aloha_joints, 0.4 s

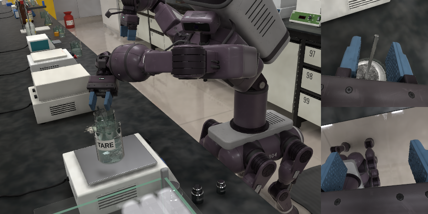R joints 100 127 -22 134 -56 91 -130, 522 -330 226, 19 0 -98, 0 -100 0, 94. L joints 148 62 -97 101 58 -112 120, 822 211 139, 45 71 -54, 85 -53 1, 40. Torso joints 40. Camera 1030 1216 574, -35 -84 -42, -91 42 -7
[2.576, 1.081, -1.691, 1.766, 1.004, -1.962, 2.103, 0.42, 1.746, 2.215, -0.377, 2.344, -0.971, 1.583, -2.274, 1.00, 0.040]

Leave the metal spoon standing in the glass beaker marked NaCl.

[2.609, 1.103, -1.608, 1.735, 1.128, -1.962, 2.043, 0.42, 1.744, 2.213, -0.378, 2.344, -0.973, 1.583, -2.273, 1.00, 0.041]
